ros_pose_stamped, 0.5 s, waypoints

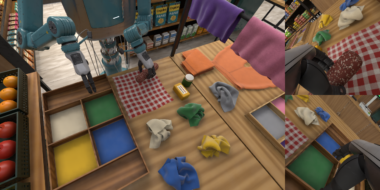R 467 -200 914, 0 0 -100, 100 0 0, 96, tips 15 -12 123, 21 106 124, 4 106 125. L 467 88 824, 0 0 -100, -91 -41 -1, 40, tips 15 -16 124, 21 -71 125, 4 -72 126. Base. Camera 891 -159 1379, -47 26 -85, 43 90 4
right_pose: {position: {x: 0.4670, y: -0.2000, z: 0.9143}, orientation: {x: 0.707, y: 0.707, z: 0.000, w: 0.000}}
right_gripper: {position: 0.0960}
right_thumb: {thumb_x: 0.0150, thumb_y: -0.0119, thumb_z: 0.1231}
right_index: {index_x: 0.0212, index_y: 0.1056, index_z: 0.1243}
right_middle: {middle_x: 0.0040, middle_y: 0.1062, middle_z: 0.1253}
left_pose: {position: {x: 0.4665, y: 0.0884, z: 0.8242}, orientation: {x: -0.839, y: 0.544, z: 0.000, w: 0.003}}
left_gripper: {position: 0.0405}
left_thumb: {thumb_x: 0.0151, thumb_y: -0.0163, thumb_z: 0.1240}
left_index: {index_x: 0.0208, index_y: -0.0715, index_z: 0.1249}
left_middle: {middle_x: 0.0036, middle_y: -0.0720, middle_z: 0.1256}
base: {forward: 0.0000, left: 0.0000, turn_left: 0.000}

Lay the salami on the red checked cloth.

right_pose: {position: {x: 0.4669, y: -0.2000, z: 0.9144}, orientation: {x: 0.707, y: 0.707, z: 0.000, w: 0.000}}
left_pose: {position: {x: 0.4756, y: 0.0544, z: 0.8150}, orientation: {x: -0.745, y: 0.667, z: -0.001, w: 0.000}}
left_gripper: {position: 0.0258}
left_thumb: {thumb_x: 0.0173, thumb_y: -0.0391, thumb_z: 0.1193}
left_index: {index_x: 0.0203, index_y: -0.0560, index_z: 0.1209}
left_middle: {middle_x: 0.0041, middle_y: -0.0640, middle_z: 0.1225}
base: {forward: -0.0001, left: 0.0001, turn_left: 0.000}
